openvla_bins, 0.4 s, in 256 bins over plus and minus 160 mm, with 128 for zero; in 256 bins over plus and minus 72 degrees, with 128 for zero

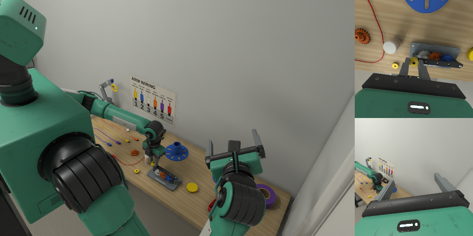R 147 59 643, 11 -52 85, 92 -26 -28, 110. L -120 224 1212, -6 81 58, 78 40 -48, 24. Base. Camera 970, 5 -81 -59

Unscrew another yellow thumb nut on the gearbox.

128 128 128 128 128 128 255 128 128 128 132 65 81 28 128 128 128
